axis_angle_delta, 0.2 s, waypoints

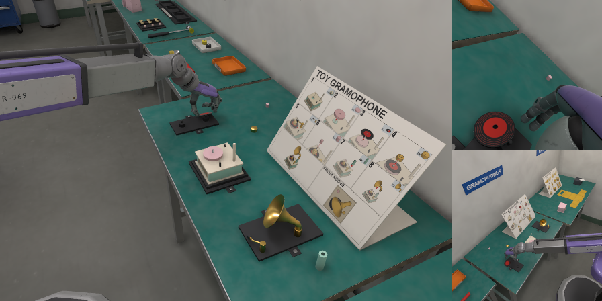R 743 318 52, 0 0 -100, 99 11 0, 52, tips 15 14 122, 24 82 123, 6 81 123, -9 31 77, -18 32 69. Base. Camera 375 -658 692, 33 71 -62, 91 -42 -1

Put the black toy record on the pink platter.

position: -1.3 -3.7 1.6; rotation: -0.02 0.02 -1.00 2.5; gripper: 5.2; thumb: 0.0 0.0 0.0; index: 0.0 -0.1 0.0; middle: 0.0 0.1 0.0; ring: 0.0 0.0 0.0; little: 0.0 0.0 0.0
base: 0.0 0.0 0.0
